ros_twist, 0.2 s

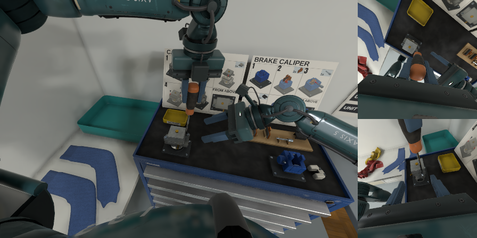R 431 13 127, -3 83 -55, 100 4 0, 66. L 442 71 230, 2 6 -100, 35 -94 -5, 29. Base. Head 15 44. Camera 108 21 474, 69 18 -70, 25 -97 0

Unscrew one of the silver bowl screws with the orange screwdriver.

right_twist: {linear: {x: 0.000, y: 0.000, z: 0.000}, angular: {x: 0.00, y: 0.00, z: 0.00}}
right_gripper: {position: 0.066}
left_twist: {linear: {x: 0.009, y: 0.000, z: 0.000}, angular: {x: -0.02, y: -0.01, z: 2.20}}
left_gripper: {position: 0.000}
cmd_vel: {linear: {x: 0.000, y: 0.000}, angular: {z: 0.00}}
head: {pan: 0.00, tilt: 0.00}
